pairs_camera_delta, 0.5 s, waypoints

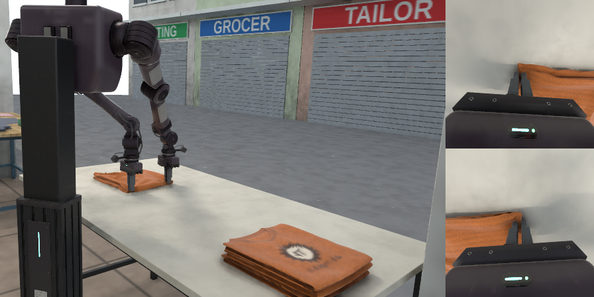R -264 154 1933, -5 98 18, 71 16 -68, 7. L -407 176 1782, -4 98 17, -71 -15 68, 4. Base. Camera 524, 5 -98 -18

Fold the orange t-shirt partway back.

R: position x=-3 y=-7 z=-1 rotation rx=-0.2 ry=+0.0 rz=+0.0 grip=-1 | L: position x=-2 y=-10 z=+1 rotation rx=+0.6 ry=+0.0 rz=+0.0 grip=+1 | base forward=+0 left=+0 turn_left=+0.0
